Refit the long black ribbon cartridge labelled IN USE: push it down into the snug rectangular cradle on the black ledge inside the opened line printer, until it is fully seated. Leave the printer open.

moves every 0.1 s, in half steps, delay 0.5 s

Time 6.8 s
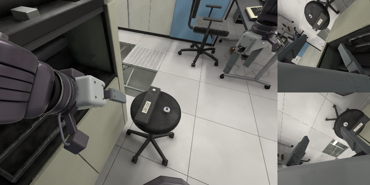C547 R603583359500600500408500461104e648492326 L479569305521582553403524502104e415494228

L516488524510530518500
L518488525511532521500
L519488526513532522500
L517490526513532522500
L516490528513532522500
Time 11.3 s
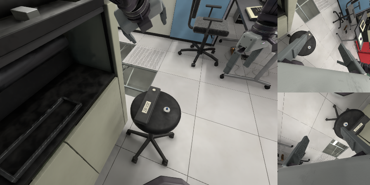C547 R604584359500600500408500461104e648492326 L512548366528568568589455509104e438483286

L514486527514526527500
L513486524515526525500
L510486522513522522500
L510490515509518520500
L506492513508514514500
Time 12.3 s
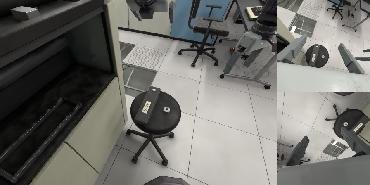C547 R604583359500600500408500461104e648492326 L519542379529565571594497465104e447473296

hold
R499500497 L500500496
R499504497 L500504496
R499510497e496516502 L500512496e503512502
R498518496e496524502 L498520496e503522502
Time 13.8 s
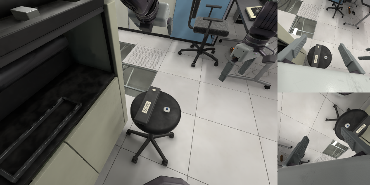C547 R604596359500600500408500461104e648504326 L519555380529564571593500463104e448485296

R499540497e496544502 L499540497e502544501
R499542497e496544502 L499542497e503544502
R498540499e496544502 L499540497e502544501
R499540497e496544502 L499540497e502542501
R499538497e496544502 L499538497e502542501
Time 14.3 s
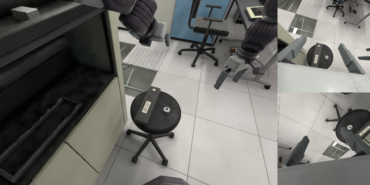C547 R604608359500600500408500461104e648515326 L519566380529564571593500463104e448496296

R499540497e496544502 L499538497e502542501
R499540497e496544502 L499540497e502544501
R499540497e496544502 L499542497e502544501
R499540497e496544502 L498542496e502544501
R498538499e496544502 L499538497e502542501
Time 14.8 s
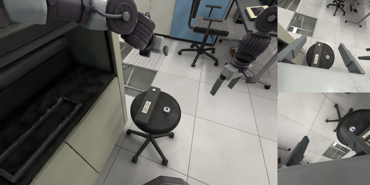C547 R604618359500600500408500461104e648526326 L519577380529564571593500463104e448507296

R498538499e496544502 L499538497e502542501
R499540497e496544502 L499540497e502544501
R499542497e496544502 L499542497e502544501
R499542497e496546502 L499542497e502546501
R498540499e496546502 L499540497e502546501
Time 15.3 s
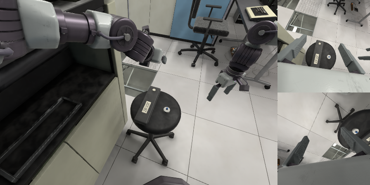C547 R604629359500600500408500461104e648536326 L519587380529564571593500463104e448517296

R499540497e496546502 L499540497e502544501
R499540497e496544502 L499542497e502544501
R499540497e496544502 L499542497e502544501
R499540497e496544502 L499542497e502544501
R499540497e496544502 L499540497e502544501
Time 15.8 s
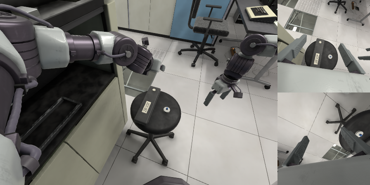C547 R603639359500600500408500461104e648547326 L519598380529564571593500463104e448528296

R499540497e496544502 L499538497e502542501
R498538499e496544502 L499538497e502542501
R498542499e496546502 L498540499e502544501
R499544497e496546502 L498542499e502546501
R499542497e499546502 L499542497e502546501
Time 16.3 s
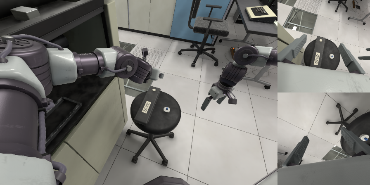C547 R603650359500600500408500461104e648557326 L519608380529564571593500463104e448538296

R501540498e499546502 L499544497e502546501
R500542500e497548501 L499544497e502548501
R498542499e496546502 L499542497e502546501
R499544497e496548502 L499542497e502546501
R499544497e497548501 L499544497e502548501
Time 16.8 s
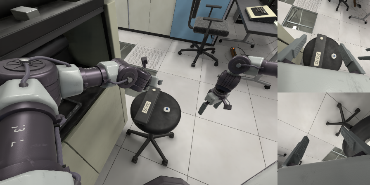C547 R603660359500600500408500461104e648568326 L519619380529564571593499463104e448549296

R499544497e497546501 L499544497e502548501
R498540499e496544502 L499540497e502544501
R499540497e496544502 L498538499e502542501
R499536497e499542502 L499536497e502540501
R499530497e499540502 L499532497e502538501
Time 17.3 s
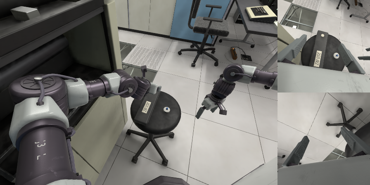C547 R604671359500600500408500461104e648579326 L519630380529564571593500463104e448560296

R500522500e499534502 L499524497e501530503
R500514500e498524503 L498516499e502522501
R499508497
L499502497
hold
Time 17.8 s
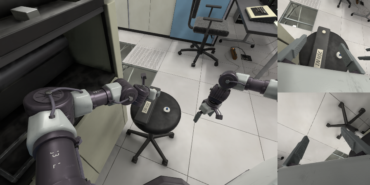C547 R603681359500600500408500461104e648589326 L519640380529564571593500463104e448570296

R500500500
hold
hold
L500508500
L500518500
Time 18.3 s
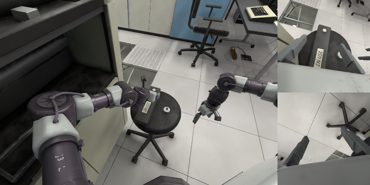C547 R603683359500600500408500461104e648592326 L519642380529564571593500463104e448572296

L501526498
L501530498
L501532498
L499538497
L500540496
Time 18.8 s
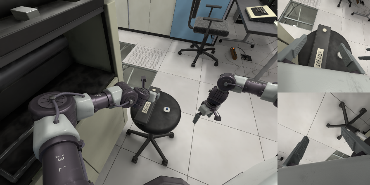C547 R604683359500600500408500461104e648592327 L519644380529564571593500463104e449574296

L499542497
L499540497
L498538499
L501534498
L503530499
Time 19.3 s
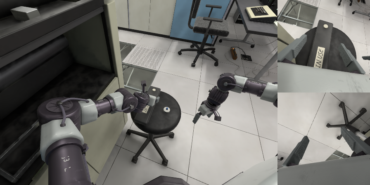C547 R603683359500600500408500461104e648592327 L519652380529564571593500463104e450580296

L504526498
L501522498
L501514498
hold
L499498497
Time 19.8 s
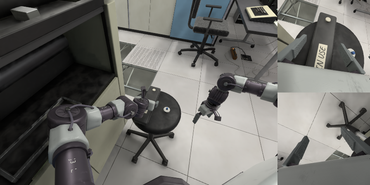C547 R603683359500600500408500461104e648592327 L520662380529564571593499463104e452586295

hold
hold
hold
hold
L498498499
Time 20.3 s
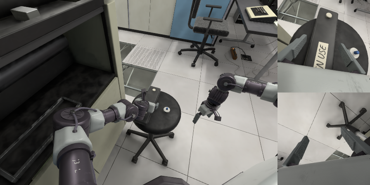C547 R603683359500600500408500461104e648592327 L520665380529564571593500463104e454589295

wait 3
L498498499500500500484
L498500499500500500460
L498500499500500500460
L499500497500500500460
L499498497500500500460
L499498497500500500460
L501498498500500500490
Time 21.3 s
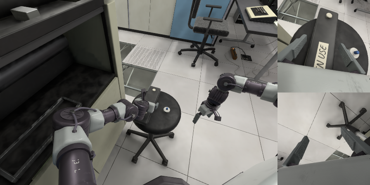C547 R603683359500600500408500461104e648592327 L520665380529564571593500463097e453588295

L501498498500500500490
L499498497500500500490
hold
hold
hold
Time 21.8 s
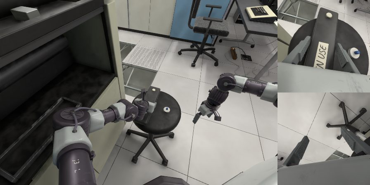C547 R603683359500600500408500461104e648592327 L520665380529564571593500463080e453589295

hold
L499492497
L499486497
L501478498
L500476500
L498476499
L497476498
L498478499
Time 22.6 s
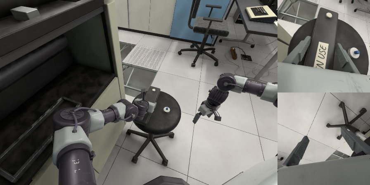C547 R603684359500600500408500461104e648592326 L520665380529565571593500463079e453588295

L497482501
hold
hold
hold
hold
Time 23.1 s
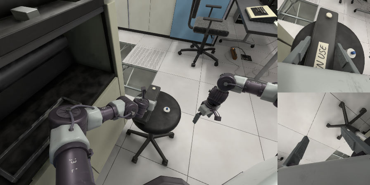C547 R603684359500600500408500461104e648592326 L519660380529565571593500463079e452585295

Le497530489
Le495552478
Le496562472
Le500558472
L501496498503500499500e503560472
Le508560472
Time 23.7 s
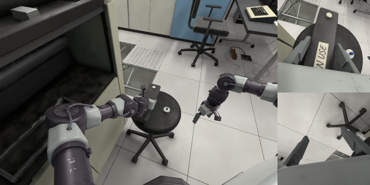C547 R603684359500600500408500461104e648592326 L519659380529565571593500463079e451586295

Le510552476
hold
hold
hold
hold
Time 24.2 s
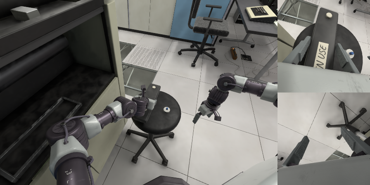C547 R603684359500600500408500461104e648592326 L519659380529564571593500463079e451600288

L496488495500500500500
L495480492
L493468489
L492460486500500500500
L487450483
L485442479
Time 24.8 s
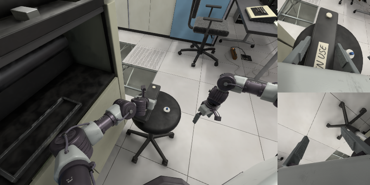C547 R603684359500600500408500461104e648592326 L519659380529564571593500463079e451604286

L479436473
L473432467
L472432462
L470434461
L472438462
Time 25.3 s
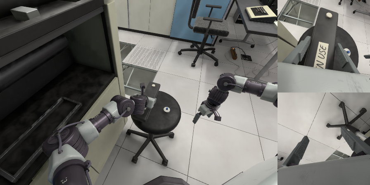C547 R603684359500600500408500461104e648592326 L517650377528565571593500463079e447599285

L471442459
L469444455
L464448450
L462454454
L463462457
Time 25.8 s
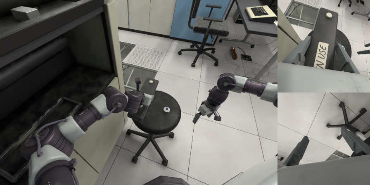C547 R603684359500600500408500461104e648592326 L511635369528564571593500463079e438590282

L467470461
L472476465
L481480474
L486486480
L496492488
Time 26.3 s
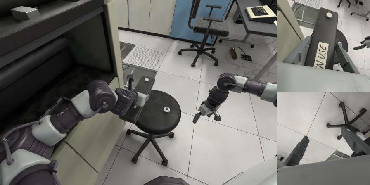C547 R603683359500600500408500461104e648592326 L503623359528564571593500463079e429582276

hold
hold
L494494491
L489490484
L481488474
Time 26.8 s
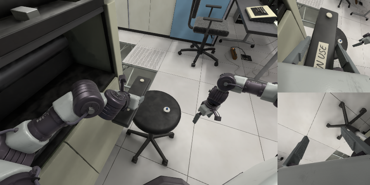C547 R603683359500600500408500461104e648592326 L497618352528565571593500463079e424578271

L475488468
L464488462
L459486456
L450488451
L444488450
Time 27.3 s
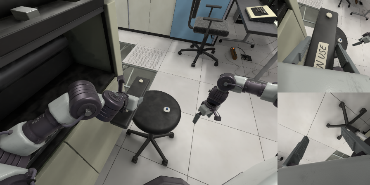C547 R603684359500600500408500461104e648592326 L496617350528565571593500463079e423577269

L439488449
L437488450
L435490453
L434490455
L436490459
